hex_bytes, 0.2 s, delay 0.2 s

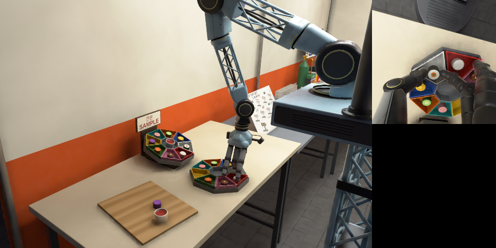R 250 657 1252, -1 100 -3, -46 -3 -89, 26, tips 0 -27 175, 30 99 175, 0 23 177, -30 105 173. Camera 717, 0 34 94, 100 -1 0

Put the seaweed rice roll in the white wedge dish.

800800800800800800EBF8007F180080080080080081580D800800800
